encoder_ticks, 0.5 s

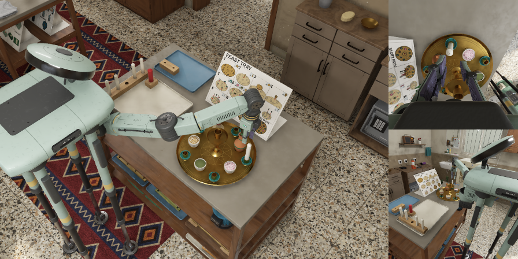R joints 74 107 -85 41 -83 106 -130, 631 -530 1007, 0 -1 -100, -99 -15 0, 31. Torso joints 619. Base. Camera -315 -1086 2377, 46 43 -78, 69 -73 1
2890,3268,1083,2511,1109,3253,568,31,619,0,0,2048

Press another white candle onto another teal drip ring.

3091,3286,1178,2935,1208,3258,821,31,619,0,0,2048
